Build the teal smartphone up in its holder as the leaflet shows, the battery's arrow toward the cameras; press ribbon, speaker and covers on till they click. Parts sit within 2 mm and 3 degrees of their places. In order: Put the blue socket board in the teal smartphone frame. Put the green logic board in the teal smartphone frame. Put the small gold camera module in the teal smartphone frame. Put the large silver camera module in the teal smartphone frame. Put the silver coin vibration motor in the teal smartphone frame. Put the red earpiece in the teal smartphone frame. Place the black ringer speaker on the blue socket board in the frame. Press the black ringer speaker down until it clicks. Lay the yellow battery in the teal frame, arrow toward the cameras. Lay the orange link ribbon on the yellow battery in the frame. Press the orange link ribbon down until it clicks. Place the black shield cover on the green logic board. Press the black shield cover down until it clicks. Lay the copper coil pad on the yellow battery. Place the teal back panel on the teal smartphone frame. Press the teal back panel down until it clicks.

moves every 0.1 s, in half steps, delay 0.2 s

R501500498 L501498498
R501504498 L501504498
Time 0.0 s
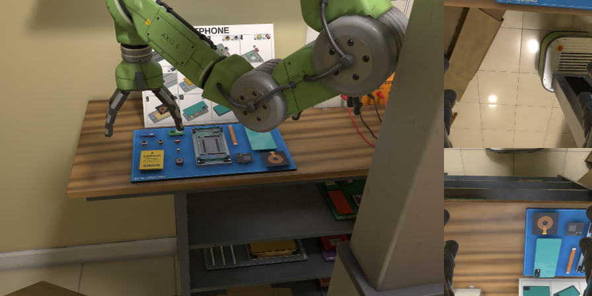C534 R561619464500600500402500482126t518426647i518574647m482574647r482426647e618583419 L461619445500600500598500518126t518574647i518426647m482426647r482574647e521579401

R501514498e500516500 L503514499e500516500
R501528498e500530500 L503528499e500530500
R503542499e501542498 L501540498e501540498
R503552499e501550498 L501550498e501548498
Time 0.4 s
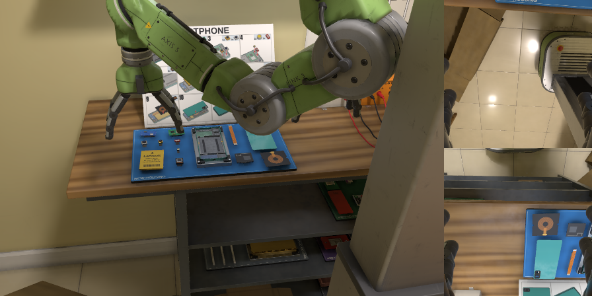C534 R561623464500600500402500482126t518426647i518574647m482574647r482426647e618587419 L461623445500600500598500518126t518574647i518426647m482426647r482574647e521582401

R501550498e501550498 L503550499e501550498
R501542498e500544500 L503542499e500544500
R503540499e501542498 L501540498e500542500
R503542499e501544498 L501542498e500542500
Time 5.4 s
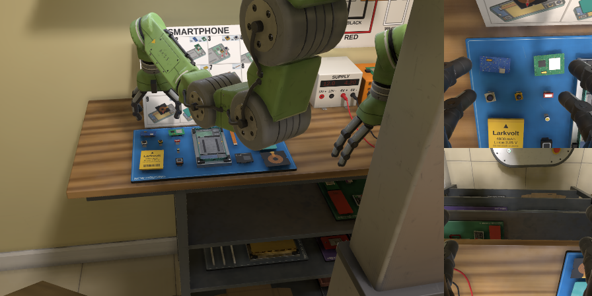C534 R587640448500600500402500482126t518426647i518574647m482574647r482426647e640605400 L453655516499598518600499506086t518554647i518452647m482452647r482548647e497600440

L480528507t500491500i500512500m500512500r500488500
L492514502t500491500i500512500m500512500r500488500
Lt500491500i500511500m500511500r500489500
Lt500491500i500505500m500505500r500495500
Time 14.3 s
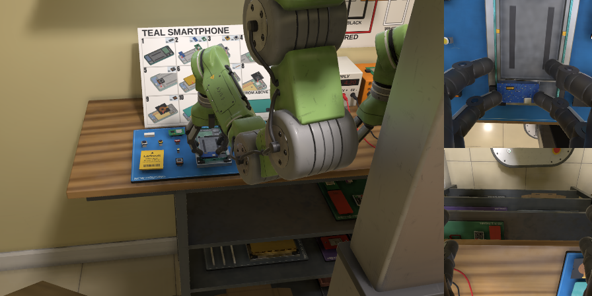C534 R587640448500600500402500482126t518426647i518574647m482574647r482426647e640605400 L494662487497599513599501515052t518534647i518466647m482476644r482525645e522613408

Lm500511496r500489496
Lm500509497r500491497
Lm500507498r500493498
L501498498m500505499r500495499
L501496498m500503500r500497500
L500492500m500501501r500499501
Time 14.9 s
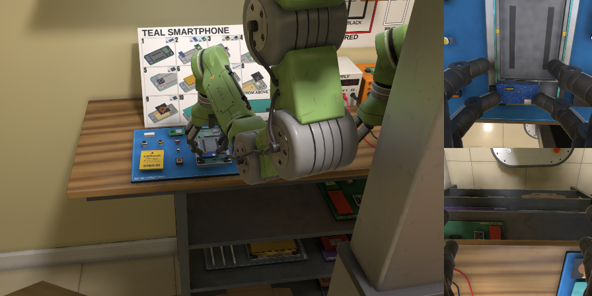C534 R587640448500600500402500482126t518426647i518574647m482574647r482426647e640605400 L494662487497599513599501515053t518535647i518465647m482475644r482525644e522613408

L500492500m500500501r500501501
L501494498m500497501r500503501
Lm500493502r500507502
Lm500491502r500509502
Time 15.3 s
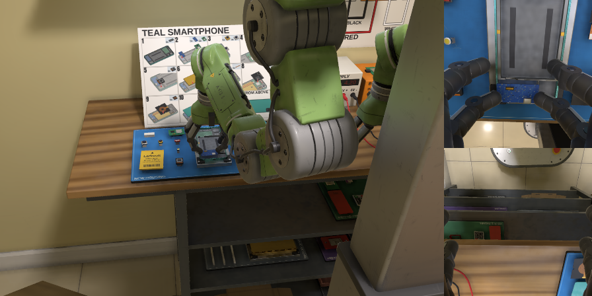C534 R587640448500600500402500482126t518426647i518574647m482574647r482426647e640605400 L494661487497599513599501515053t518535647i518465647m482474645r482526645e522612408

hold
Lm500495500
Lr500502500
hold
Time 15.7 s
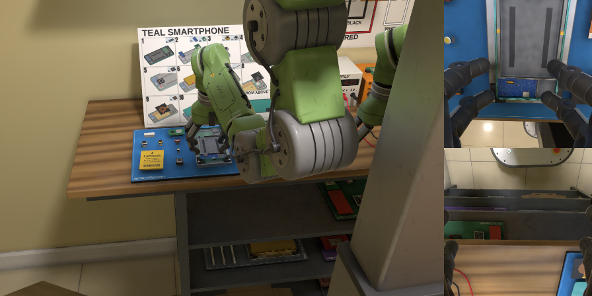C534 R587640448500600500402500482126t518426647i518574647m482574647r482426647e640605400 L494661487497599513599501515053t518535647i518465647m482466647r482534647e522612408

L498494499t500494500i500506500m500507500r500494500
L498488499t500488500i500511500m500512500r500488500
L498484503502506501500t500487500i500512500m500512500r500488500
L494484510503516499500t500495499i500507499m500506499r500494499
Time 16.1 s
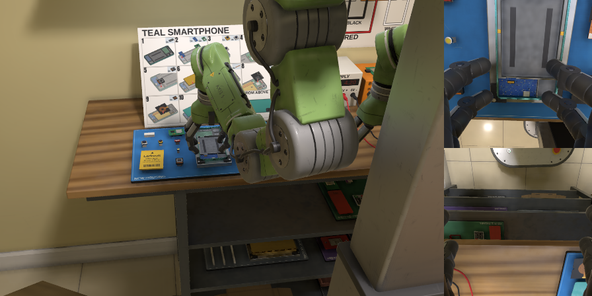C534 R587640448500600500402500482126t518426647i518574647m482574647r482426647e640605400 L494660487497599513599501515044t518530647i518470647m482470647r482530647e522612408

L486486524503534499500t500484494i500523492m500523492r500477492
L476490539504552500500t500498500i500502500m500502500r500498500
L469492547505564498500t500488497i500515495m500515495r500484495
L468496548505568498500t500506503i500492504m500492504r500509504
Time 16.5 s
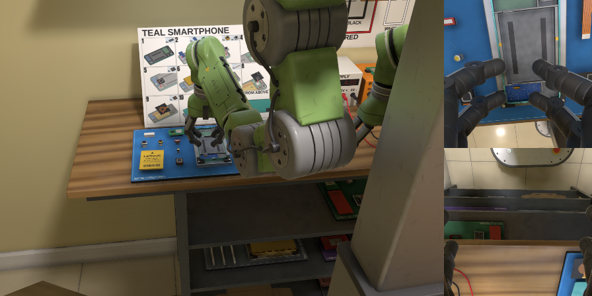C534 R587640448500600500402500482126t518426647i518574647m482574647r482426647e640605400 L491657492501599516599501490012t518515644i518487643m482487643r482512643e519611413

L468498548505570498500r500507502
L466498547506570497500r500510503
Re500498500 L464500546506570497500e456492562
L464502546506570497500
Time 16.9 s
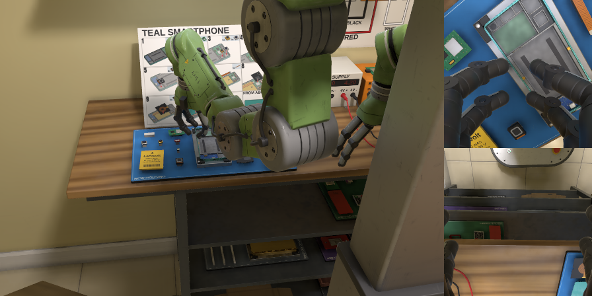C534 R587640448500600500402500482126t518426647i518574647m482574647r482426647e640605400 L484657503512598516581499441023t518520647i518481647m482481647r482519646e511609426

L463504545505570496500i500499500m500499500
L464504544505568496500
L470508536504558498500
L479510525504540498500
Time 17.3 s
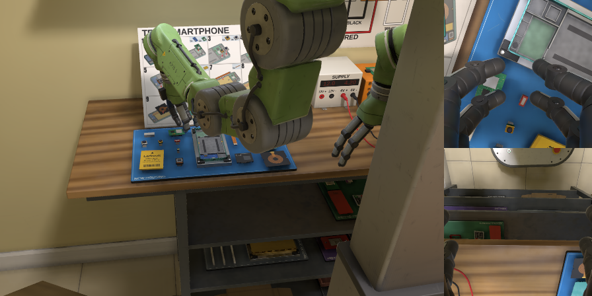C534 R587640448500600500402500482126t518426647i518574647m482574647r482426647e640605399 L476658514523597509540499408026t518521647i518479647m482479647r482521646e500604441

L489508512503522499500
L496502502502508501500
hold
hold
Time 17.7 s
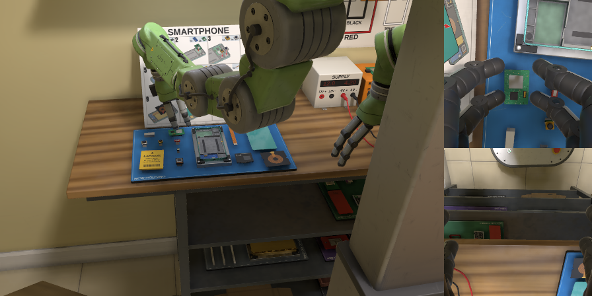C534 R587640448500600500402500482126t518426647i518574647m482574647r482426647e640605399 L473660517526596505521500402026t518521647i518479647m482479647r482521646e496600448

hold
hold
L500510500
L500520500
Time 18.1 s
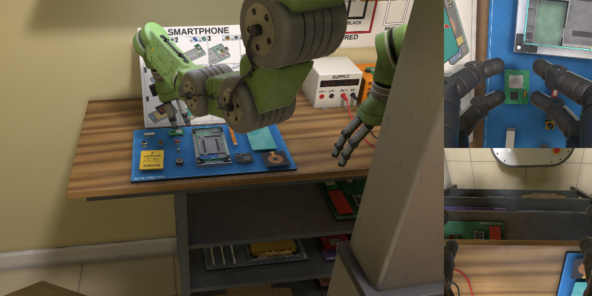C534 R587640448500600500402500482126t518426647i518574647m482574647r482426647e640605399 L473660517525597506521500402026t518521647i518479647m482479647r482521646e496600447

L500520500
L501518498
L503512499
L503506499
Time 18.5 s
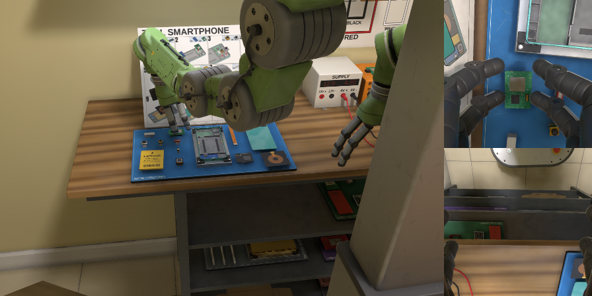C534 R587640448500600500402500482126t518426647i518574647m482574647r482426647e640605399 L473665518526597506521500402026t518521647i518479647m482479647r482521646e496601448

L501502498
hold
hold
hold
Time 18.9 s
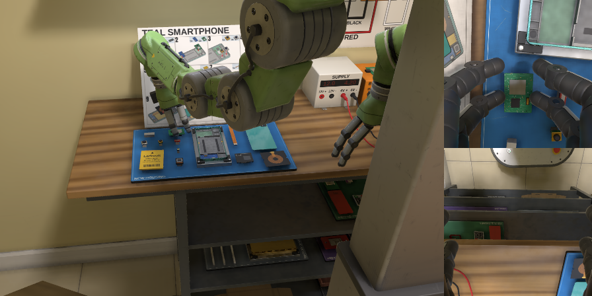C534 R587640448500600500402500482126t518426647i518574647m482574647r482426647e640605399 L473666518525597506521500402026t518521647i518479647m482479647r482521646e496602448

Lt500495500i500506500m500505500r500496500
hold
Lt500495500i500506500m500506500r500495500
Lt500498499i500503499m500503499r500498499
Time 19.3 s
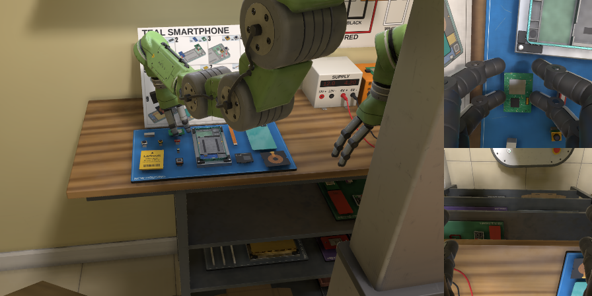C534 R587640448500600500402500482126t518426647i518574647m482574647r482426647e640605399 L473666518525597506521500402019t518517647i518483647m482481647r482519647e496602448

Lt500495498i500507497m500509497r500492498
Lt500492497i500512495m500513495r500487496
Lt500492497i500512495m500514495r500486495
Lt500494498m500515495r500485495
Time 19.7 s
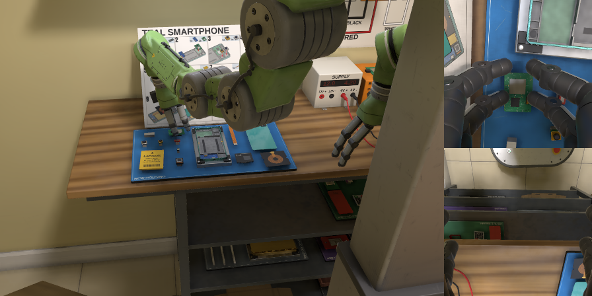C534 R587640448500600500402500482126t518426647i518574647m482574647r482426647e640605399 L473666518525597506521500402005t518512645i518490644m482484647r482518647e496602448

Li500504499
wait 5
L501500498
L501496498
L501492498
L501486498
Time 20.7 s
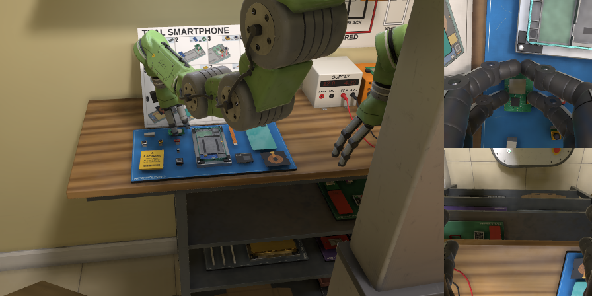C534 R587640448500600500402500482126t518426647i518574647m482574647r482426647e640605399 L473665518525597506521500402000t518508644i518495643m482484647r482518647e496602448

L501480498
L501476498
L504476498
L501478498
